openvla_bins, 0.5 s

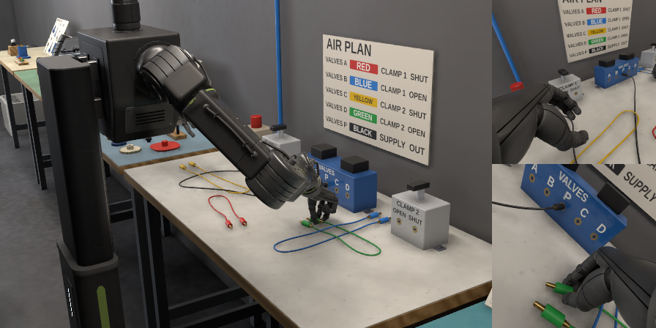R 195 145 1665, 0 91 41, 78 -25 57, 7, tips 10 24 105, 20 43 106, 5 45 104, -8 34 52, -17 33 47. L -154 -102 2017, 35 91 -23, -93 30 -22, 24, tips 13 -21 104, 20 -58 105, 6 -58 105, -8 -34 55, -18 -33 50. Base. Camera 688, -5 -95 -32

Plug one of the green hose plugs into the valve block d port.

106 107 148 114 132 162 0 128 125 130 128 128 128 128 129 129 128 128 126 127 128 125 128 128 128 128 128 128 77 128 128 128 128 128 128 128 128 128 128 128 128 128 128 128 128 128 128
